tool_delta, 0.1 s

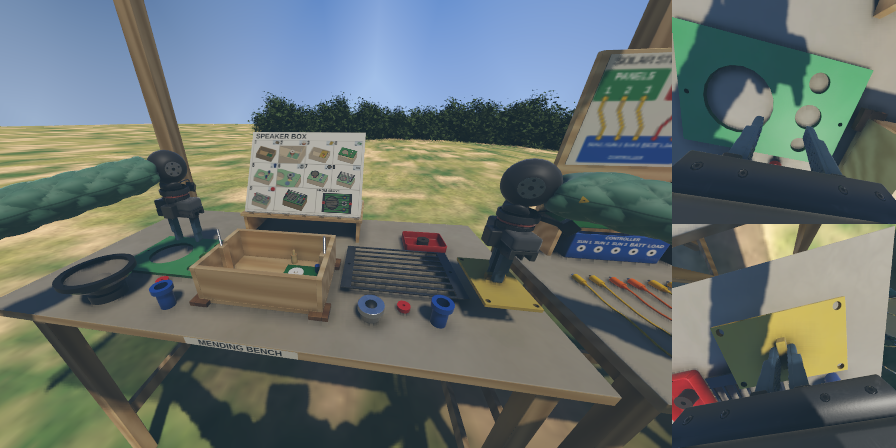R 359 315 409, 0 100 0, -15 0 -99, 11. L -450 323 604, -1 100 0, 99 1 -15, 56. Camera 397, 0 42 91, 100 0 0

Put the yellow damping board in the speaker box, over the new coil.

R458499470500500500489 L501499501500500500500
